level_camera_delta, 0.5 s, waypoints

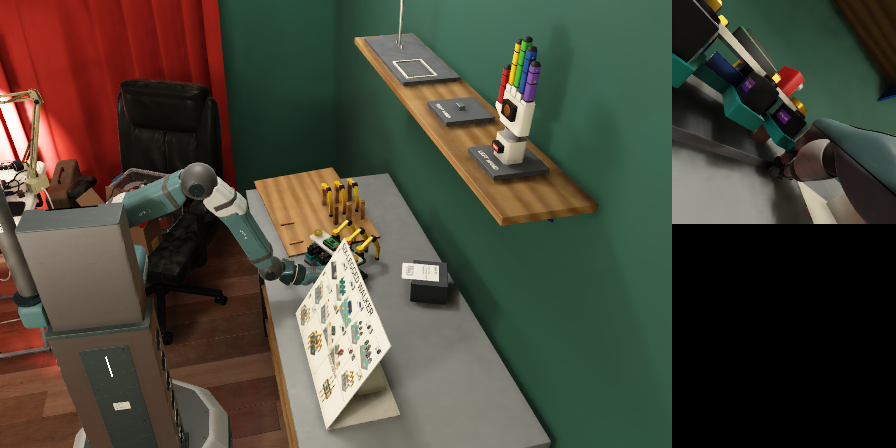R 13 1244 1388, 54 84 4, 84 -54 5, 0, tips 11 50 123, 22 40 122, 6 46 64. Base. Camera 1258, 0 58 81, 100 0 0

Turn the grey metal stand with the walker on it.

R467483483498501499500t504493501i494510504m500497507 B500500501
